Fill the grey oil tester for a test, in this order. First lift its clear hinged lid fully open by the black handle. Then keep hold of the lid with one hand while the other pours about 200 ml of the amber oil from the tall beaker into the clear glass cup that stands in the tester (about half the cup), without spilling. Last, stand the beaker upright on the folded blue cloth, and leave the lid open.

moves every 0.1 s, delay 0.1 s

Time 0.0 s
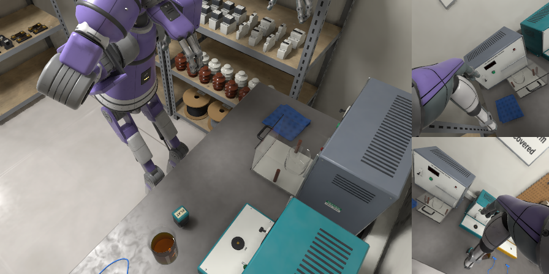C553 R486619409500600500578500438096t515488623i521606624m504606625r487607622e428608370 L565628474500600500422500562096t515512623i521394624m504394625r487393622e524607556

hold
L500501500
L502505499501499500500
L504512498503498499500e505502496
L506519497505497498500e509505494
L508526496507496498500e511506492
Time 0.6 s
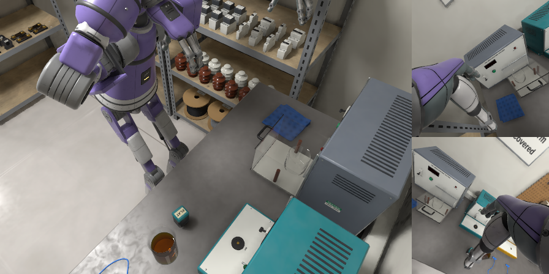C553 R486619409500600500579500438096t515488623i521606624m504606625r487607622e428608370 L566632473501600503420499560096t515512623i521394624m504394625r487393622e526608554

L510532495508495497500e514508489
L510537494509495495500e516511488
L510541494508494494500e517513488
L509544493508494492500e519517487
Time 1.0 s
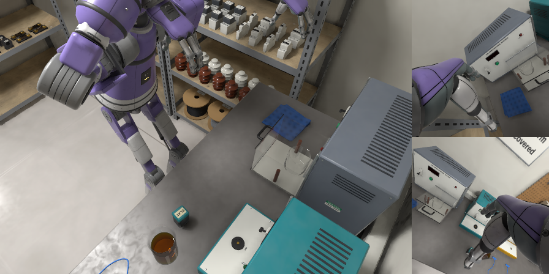C553 R486619409500600500579500438096t515488623i521606624m504606625r487607622e428608370 L571646471506599515416497554096t515512623i521394624m504394625r487393622e532612549

L508543492506496491500e518519487
L505544491504497491500e517521488
L502542490502497490500e517524488
L499539490500498490500e516527490
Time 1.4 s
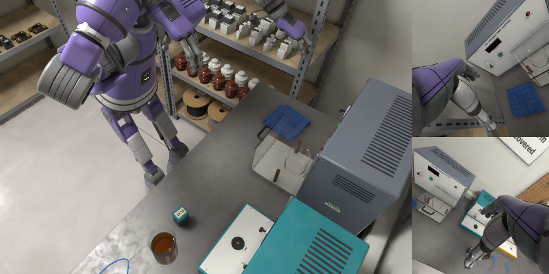C553 R486619409500600500578500438096t515488623i521606624m504606625r487607622e428608370 L574664468517596524413504548096t515512623i521394624m504394625r487393622e540621544

L496536489497499490500e513525491
L494532489495500490500e511526493
Re500500500 L491529489494500491500e509526495
L490524491493500493500e507525497
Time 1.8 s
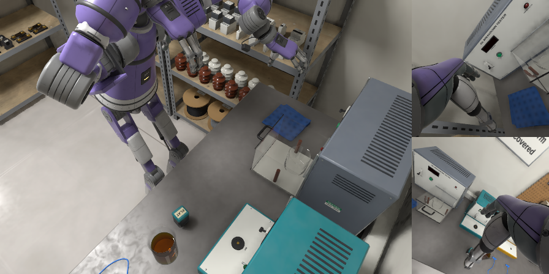C553 R486620408500600500578500438096t515488623i521606624m504606625r487607622e428608370 L573679463530593520413518547096t515512623i521394624m504394625r487393622e545632541

L490518491492501494500e505522499
L489516493492501496500e503519499
L490512494493501497500e502515500
L492507495494501497500e501510500
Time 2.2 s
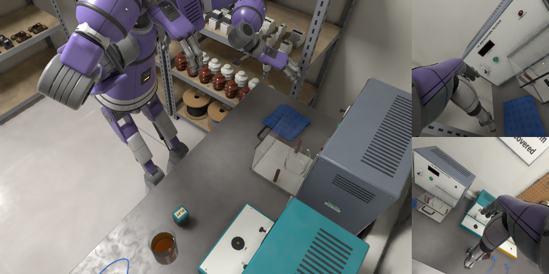C553 R486619409500600500579500438096t515488623i521606624m504606625r487607622e428607370 L568686460538592509416530544096t515512623i521394624m504394625r487393622e546640540

L495506497496500498500e501509499
L498502499
hold
hold
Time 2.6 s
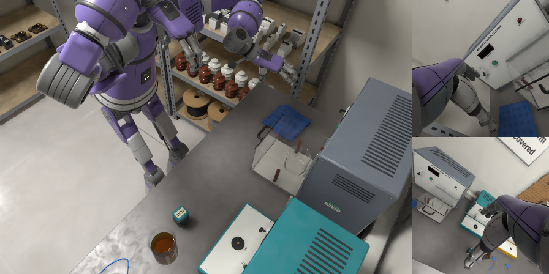C553 R486619409500600500579500438096t515488623i521606624m504606625r487607622e428607370 L567688458540591505417535543096t515512623i521394624m504394625r487393622e547642540

hold
hold
L501499501499500500500
L505499504498500499500
L511498509497500498500e493498514
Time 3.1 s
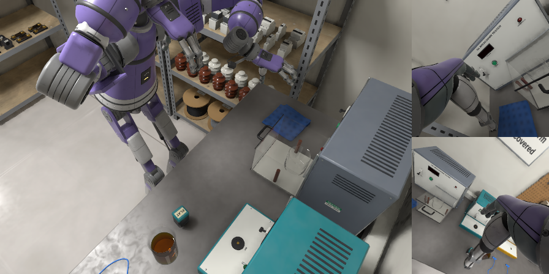C553 R486619408500600500579500438096t515488623i521606624m504606625r487607622e428607370 L567688459540591503417535543096t515512623i521394624m504394625r487393622e546642541

L517498515496499497500e490498522
L520498521495499496500e485500529
L521500526493500495500e480504536
L521500528492501495500e475507539
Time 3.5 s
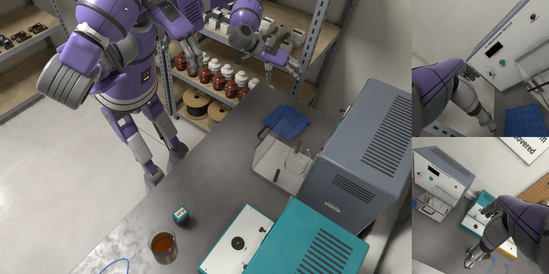C553 R486619409500600500579500438096t515488623i521606624m504606625r487607622e428607370 L576686467546589497419543539096t515512623i521394624m504394625r487393622e540642553

L518505529491502495500e472517541
L514504527490504494500e466521540
L505510521491508494500e463529536
L498512513491511494500e462535530
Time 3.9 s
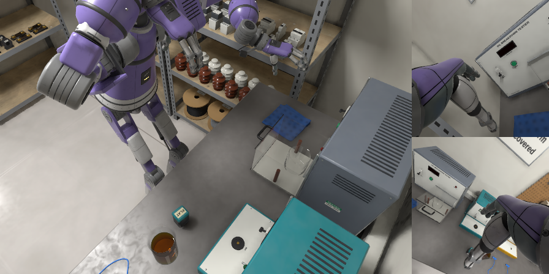C553 R486619409500600500579500438096t515488623i521606624m504606625r487607622e428608370 L582689477552584482425554538096t515512623i521394624m504394625r487393622e526651570

L489516502491513494500e465543522
L481517491489516494500e465549514
L473519481489517494500e468552506
L468513472489518494500e472551498
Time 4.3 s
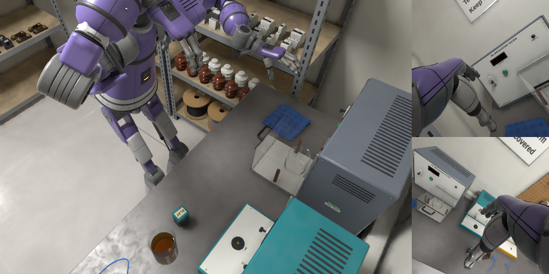C553 R486619409500600500579500438096t515488623i521606624m504606625r487607622e428608370 L575695474553575460439566544096t515512623i521394624m504394625r487393622e513670576

L465509465491519492500e477549492
L466503464493519490500
L467500466495518488500
L471498471497515488500
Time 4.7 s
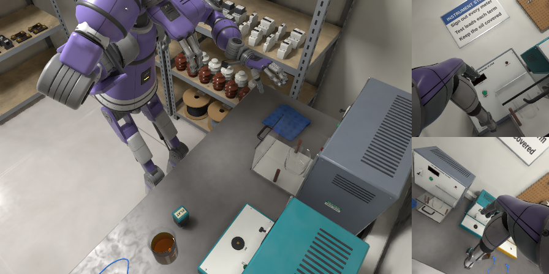C553 R486619409500600500579500438096t515488623i521606624m504606625r487607622e428608370 L560697458549562438463578550096t515512623i521394624m504394625r487393622e505688571

L478498478498511491500
L486498486499508494500
L494499494
hold
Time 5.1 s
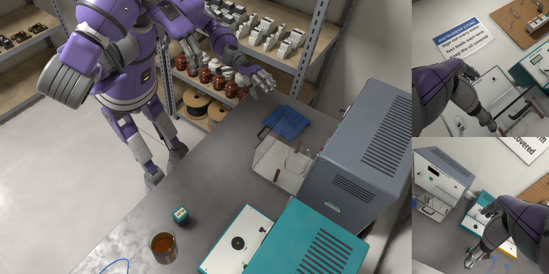C553 R486619408500600500579500438096t515488623i521606624m504606625r487607622e428608370 L553695451547556432477582552096t515512623i521394624m504394625r487393622e504693568

hold
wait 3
R501501501502500500500
R503503502504501499500
R505505504507502498500
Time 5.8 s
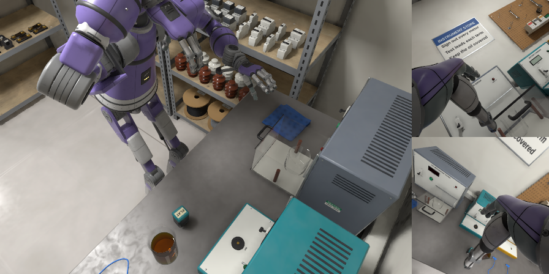C553 R486620409500600502578501438096t515488623i521606624m504606625r487607622e428608370 L553695451547556432477582552096t515512623i521394624m504394625r487393622e504693568

R507507505510503498500e506510496
R508507507512503498500e509513495
R510509509515504498500e509515494
R511509510518506497500e507517493
